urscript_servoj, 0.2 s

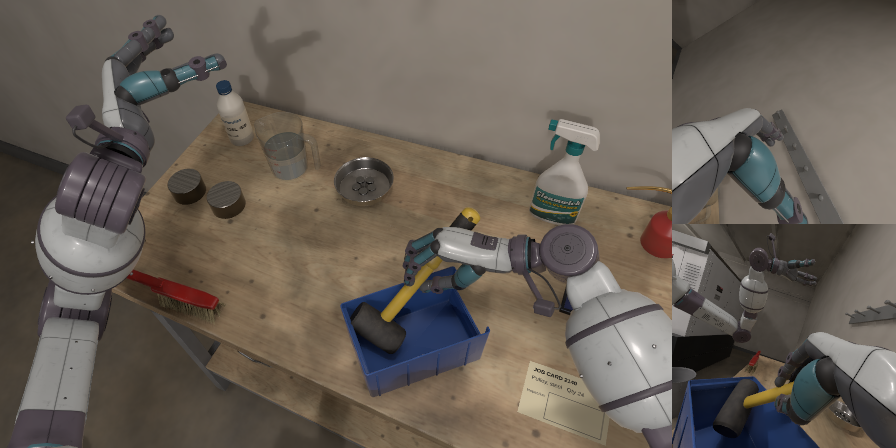R joints 96 43 -64 92 139 -62 -51, 695 -23 180, -27 56 -78, 8 82 56, 11, tips 20 41 152, 33 72 154, 8 74 154. L joints 86 45 -14 132 10 -93 129, 698 338 585, 94 -32 9, -32 -95 -2, 119, tips 21 14 152, 30 -130 154, 6 -130 154. Torso joints 431. Camera 245 -190 968, 50 36 -78, 45 -89 -12
servoj([1.6772, 0.7514, -1.1132, 1.5978, 2.4189, -1.0896, -0.8973]) # right
rq_move(231) # right
set_thumb([0.020, 0.041, 0.152]) # right
set_index([0.033, 0.072, 0.154]) # right
set_middle([0.008, 0.074, 0.154]) # right
servoj([1.5095, 0.7887, -0.2375, 2.2980, 0.1800, -1.6169, 2.2446]) # left
rq_move(0) # left
set_thumb([0.021, 0.014, 0.152]) # left
set_index([0.030, -0.130, 0.154]) # left
set_middle([0.006, -0.130, 0.154]) # left
set_torso([0.431])

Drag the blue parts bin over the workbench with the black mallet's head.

servoj([1.6854, 0.7313, -1.1199, 1.6170, 2.3882, -1.0549, -0.8598]) # right
rq_move(255) # right
set_thumb([0.026, 0.071, 0.139]) # right
set_index([0.031, 0.058, 0.148]) # right
set_middle([0.008, 0.060, 0.147]) # right
servoj([1.5095, 0.7889, -0.2371, 2.2994, 0.1810, -1.6177, 2.2444]) # left
set_thumb([0.021, 0.013, 0.152]) # left
